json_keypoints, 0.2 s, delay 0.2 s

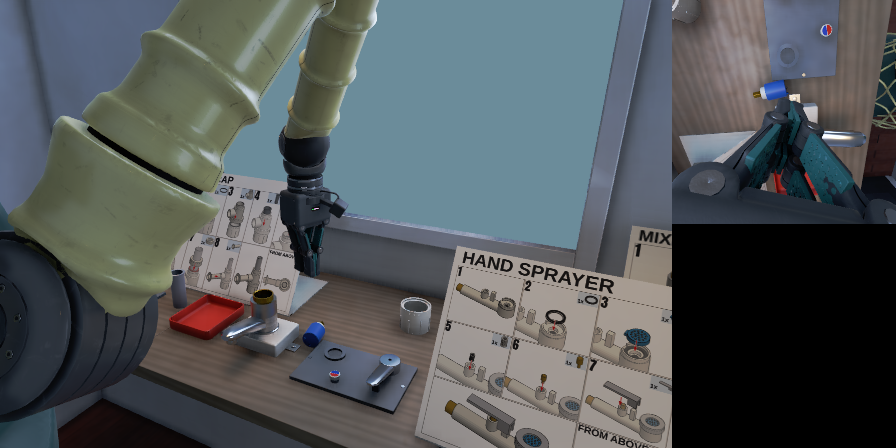R 587 -299 179, 0 -1 -100, -79 61 0, 0. Base. Camera -213 -502 556, 93 17 -34, 18 -98 1
{"arm": {"points": [587.1, -298.0, 299.1, 594.8, -304.8, 179.1, 579.0, -292.5, 179.1]}, "base": [0.0, 0.0, 0.000]}

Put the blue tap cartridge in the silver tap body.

{"arm": {"points": [590.0, -298.2, 291.4, 610.7, -322.0, 171.5, 565.9, -278.6, 171.4]}, "base": [0.1, 0.0, 0.000]}
